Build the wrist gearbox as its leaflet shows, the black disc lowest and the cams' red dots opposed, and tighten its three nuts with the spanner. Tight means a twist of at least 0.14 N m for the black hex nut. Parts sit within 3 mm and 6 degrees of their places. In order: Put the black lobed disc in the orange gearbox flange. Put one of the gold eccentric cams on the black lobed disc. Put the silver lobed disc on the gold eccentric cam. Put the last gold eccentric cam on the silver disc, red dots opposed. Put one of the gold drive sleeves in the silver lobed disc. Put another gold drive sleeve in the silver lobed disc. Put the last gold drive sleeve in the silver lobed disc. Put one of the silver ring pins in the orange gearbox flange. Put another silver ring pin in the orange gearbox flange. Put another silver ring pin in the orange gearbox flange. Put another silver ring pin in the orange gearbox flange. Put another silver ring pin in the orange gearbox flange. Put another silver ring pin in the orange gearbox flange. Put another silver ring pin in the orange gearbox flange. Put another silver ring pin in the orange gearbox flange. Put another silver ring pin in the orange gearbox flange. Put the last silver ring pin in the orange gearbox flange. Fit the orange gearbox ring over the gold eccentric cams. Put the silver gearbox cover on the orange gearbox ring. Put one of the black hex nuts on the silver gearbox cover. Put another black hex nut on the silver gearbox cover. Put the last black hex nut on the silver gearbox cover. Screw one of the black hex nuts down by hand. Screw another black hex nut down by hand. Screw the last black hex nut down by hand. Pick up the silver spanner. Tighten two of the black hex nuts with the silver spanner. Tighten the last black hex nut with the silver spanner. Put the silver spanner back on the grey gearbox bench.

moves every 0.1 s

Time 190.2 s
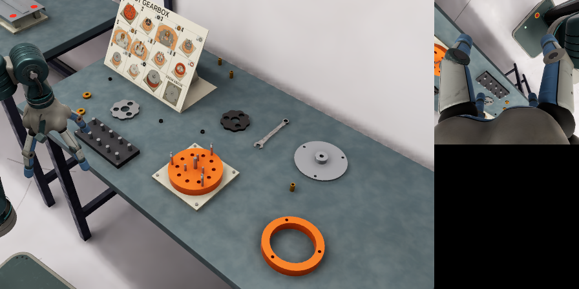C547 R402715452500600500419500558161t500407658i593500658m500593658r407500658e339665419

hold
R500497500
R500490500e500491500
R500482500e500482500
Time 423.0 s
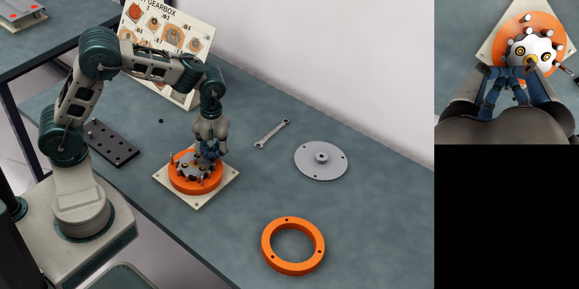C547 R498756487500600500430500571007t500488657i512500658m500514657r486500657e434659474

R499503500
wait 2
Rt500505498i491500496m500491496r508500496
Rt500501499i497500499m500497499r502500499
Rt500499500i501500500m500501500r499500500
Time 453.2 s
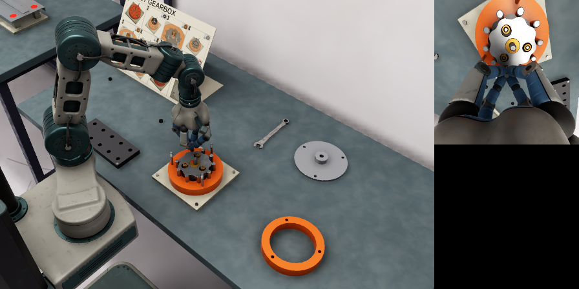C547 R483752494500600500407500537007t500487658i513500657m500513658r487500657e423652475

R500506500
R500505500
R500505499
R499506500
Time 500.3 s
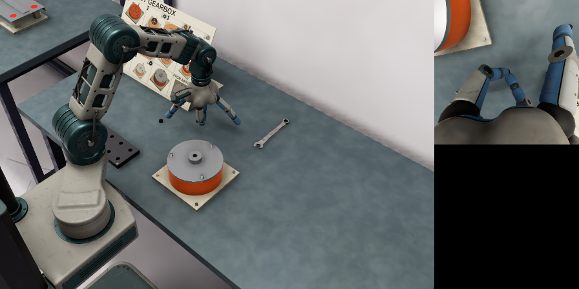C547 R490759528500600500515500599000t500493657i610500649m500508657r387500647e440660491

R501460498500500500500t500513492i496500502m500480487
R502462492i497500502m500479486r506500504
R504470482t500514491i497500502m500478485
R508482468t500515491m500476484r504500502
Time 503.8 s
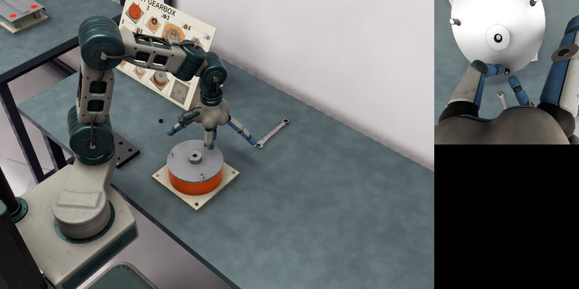C547 R498749493500600500516500599017t500482657i624500638m500518657r376500638e436652475

R496482504500501500500
R489483512500503500500
R481489522499505501500
R471498533499507501500
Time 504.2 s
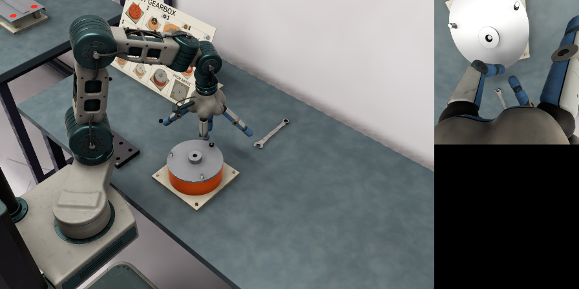C547 R494743498500600500520500598017t500482657i624500638m500518657r376500638e431651475

R464505540500508500500e479502510
R460508544501509500500
R459508546500509500500
R461507546500509500500
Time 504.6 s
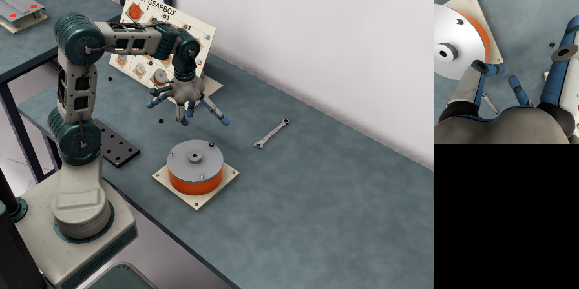C547 R478746516500600499533500595017t500482657i624500638m500518657r376500638e423652480

R460508546501509500500
R458508546501509500500
R459508546501509500500
R460508546501509500500
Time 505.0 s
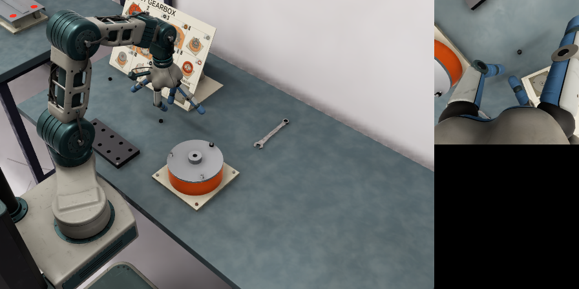C547 R460749536501600499545500589017t500482657i624500638m500518657r376500638e418654486

R459507546501509501500
R459507546501509501500
R460508546501509500500e488515527
R460508546500509500500
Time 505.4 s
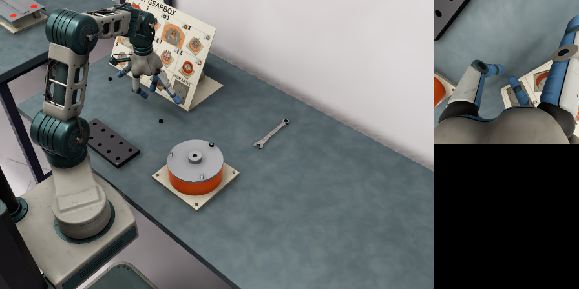C547 R443752556500600499557500582017t500482657i624500638m500518657r376500638e413659497

R459508546501509500500
R460508546501509500500
R460508546501509500500
R460508547501509500500
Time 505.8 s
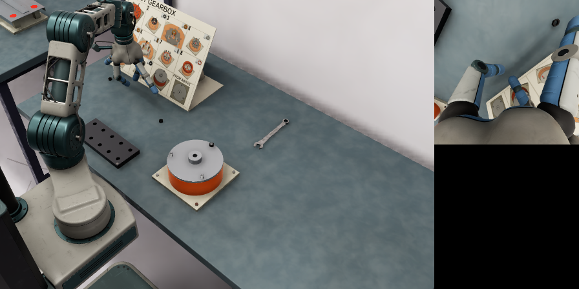C547 R428755573501600499567500575017t500482657i624500638m500518657r376500638e408667510

R461508546501509501500
R465507542501509501500
R470507537501508500500
R477505528501505500500
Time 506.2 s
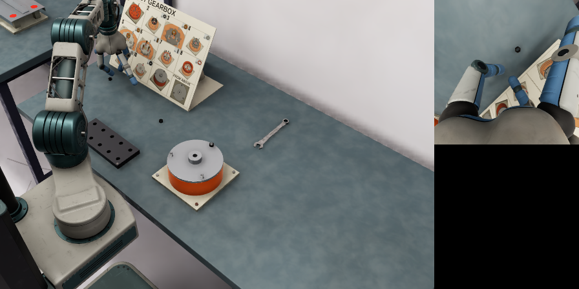C547 R410759593500600499577500564017t500482657i624500638m500518657r376500638e404680523

R486503518501503501500
R495501509
hold
R501500501501500500500
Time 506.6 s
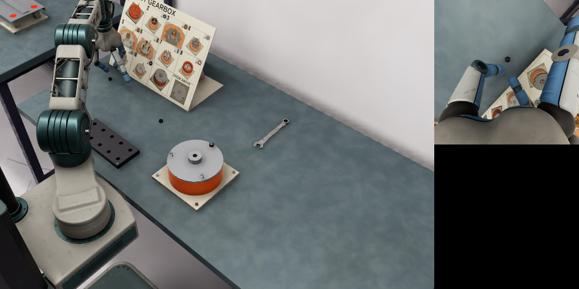C547 R406760598500600499579501562017t500482657i624500638m500518657r376500638e404686527

R501499500
hold
hold
R499503500500496500500
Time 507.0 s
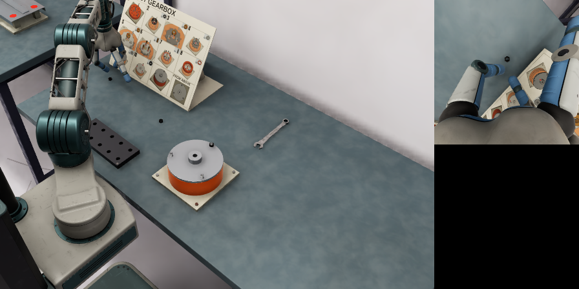C547 R406760598500600500579500562017t500482657i624500638m500518657r376500638e404685527

R497506501500490500500
R495509501500484500500
R493511501500479500500
R494513501500481500500
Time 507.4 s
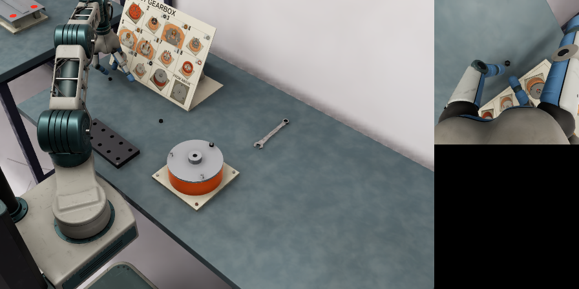C547 R404763599500600500564500577017t500482657i624500638m500518657r376500638e403686528

R496515501500487500500e496507502
R498515500500493500500e496506501
R499514500m500499500e498505501
R500511499t500504500m500496500
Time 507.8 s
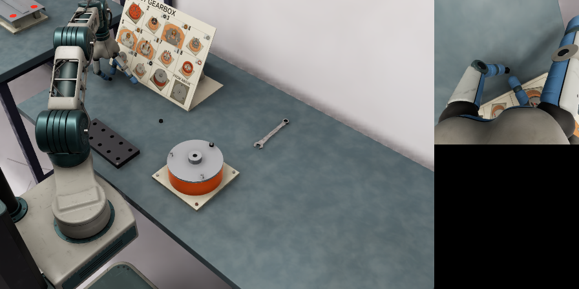C547 R403769599500600500553500585017t500482657i624500638m500518657r376500638e402689529

hold
Rt500504500m500495500
Rt500505500m500495500
Rm500495500
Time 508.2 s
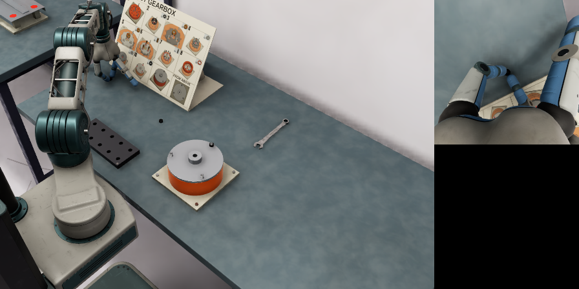C547 R403771599500600500553500585008t500487657i624500638m500513657r376500638e402689529

Rt500505500m500495500
R500500500t500501500m500499500
Rt500506497i498500501m500491495r501500501
Rt500507496i497500503m500489494r503500503
